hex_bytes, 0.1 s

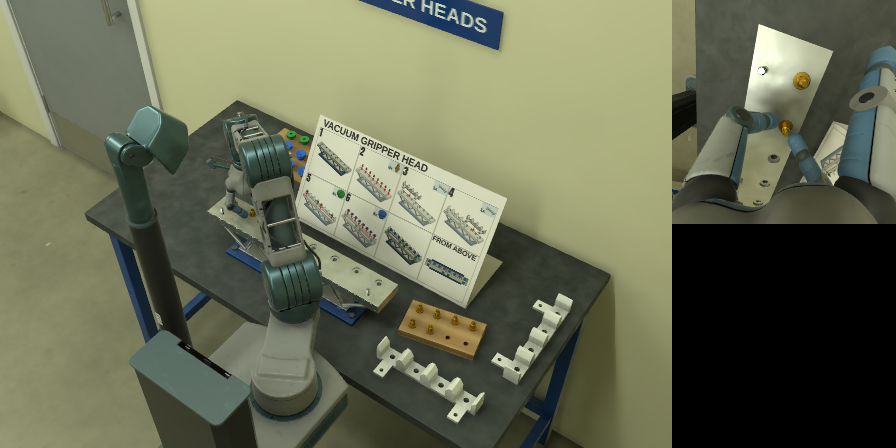R -262 1451 1482, 0 100 0, 91 0 42, 23, tips 0 -21 157, 123 0 139, 0 21 157, -123 0 139. Base. Camera 1579, -2 71 70, 100 3 0

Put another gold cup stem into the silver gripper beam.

7F67FD7C2800800800D9F800800800800800800800800800800800800800800800
